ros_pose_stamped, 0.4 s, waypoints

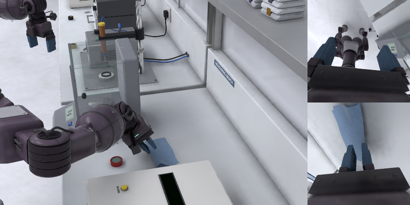R 492 -613 38, 42 -37 -83, -63 54 -56, 16. L 609 -18 248, 0 0 -100, 0 -100 0, 94. Camera -425 -1256 847, 72 49 -49, 55 -84 -3
right_pose: {position: {x: 0.4923, y: -0.6134, z: 0.0385}, orientation: {x: -0.399, y: 0.870, z: -0.265, w: 0.118}}
right_gripper: {position: 0.0160}
left_pose: {position: {x: 0.6093, y: -0.0177, z: 0.2479}, orientation: {x: 1.000, y: 0.000, z: 0.000, w: 0.000}}
left_gripper: {position: 0.0940}

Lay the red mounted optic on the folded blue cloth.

right_pose: {position: {x: 0.4445, y: -0.5826, z: 0.0621}, orientation: {x: -0.411, y: 0.898, z: -0.145, w: 0.063}}
right_gripper: {position: 0.0755}
left_pose: {position: {x: 0.6093, y: -0.0176, z: 0.2478}, orientation: {x: 1.000, y: 0.000, z: 0.000, w: 0.000}}
